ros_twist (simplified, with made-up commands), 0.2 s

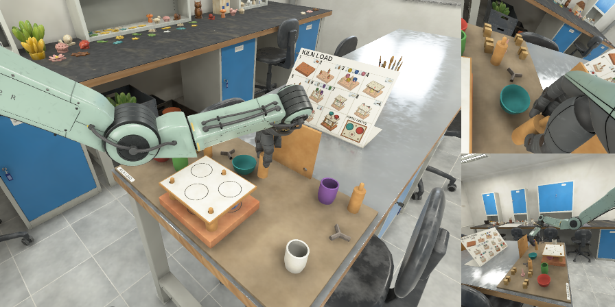R 731 -150 124, -3 -1 -100, 58 82 -3, 25, tips 19 33 149, 30 77 150, 8 77 150, -13 49 74. Base. Camera 215 -606 645, 51 61 -60, 77 -64 0

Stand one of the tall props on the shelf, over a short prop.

twist: {linear: {x: -0.036, y: 0.016, z: 0.128}, angular: {x: -0.06, y: 0.13, z: -0.63}}
gripper: {position: 0.010}
thumb: {thumb_x: 0.004, thumb_y: 0.013, thumb_z: -0.002}
index: {index_x: -0.002, index_y: -0.006, index_z: -0.001}
middle: {middle_x: 0.000, middle_y: 0.000, middle_z: 0.000}
ring: {ring_x: 0.000, ring_y: 0.005, ring_z: -0.014}
cmd_vel: {linear: {x: 0.000, y: 0.000}, angular: {z: 0.00}}
